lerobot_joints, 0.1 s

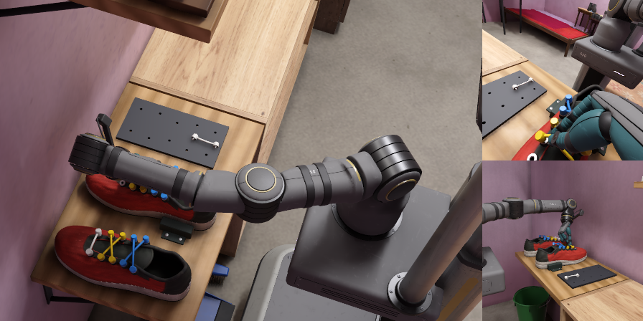R joints -42 87 -87 42 56 115 172, 524 72 96, 20 -41 -89, -97 -20 -13, 0, tips 13 33 105, 14 42 105, 6 37 55. Torso joints 459. Base. Camera 217 901 1515, 7 -54 -84, -95 -30 11
{"j1.pos": -41.8, "j2.pos": 87.3, "j3.pos": -86.6, "j4.pos": 42.4, "j5.pos": 56.2, "j6.pos": 114.7, "j7.pos": 171.7, "grip.pos": 0, "thumb_x.pos": 12.8, "thumb_y.pos": 32.6, "thumb_z.pos": 105.3, "index_x.pos": 14.2, "index_y.pos": 42.1, "index_z.pos": 105.1, "middle_x.pos": 5.5, "middle_y.pos": 37.0, "middle_z.pos": 55.1, "t1.pos": 458.6, "forward.pos": 0.0, "left.pos": 0.0, "turn_left.pos": 0.0}

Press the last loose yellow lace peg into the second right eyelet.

{"j1.pos": -41.8, "j2.pos": 87.3, "j3.pos": -86.6, "j4.pos": 42.4, "j5.pos": 56.2, "j6.pos": 114.7, "j7.pos": 171.7, "grip.pos": 1, "thumb_x.pos": 13.7, "thumb_y.pos": 43.6, "thumb_z.pos": 102.3, "index_x.pos": 16.1, "index_y.pos": 34.2, "index_z.pos": 102.1, "middle_x.pos": 5.5, "middle_y.pos": 37.0, "middle_z.pos": 54.9, "t1.pos": 458.6, "forward.pos": 0.1, "left.pos": -0.1, "turn_left.pos": 0.0}
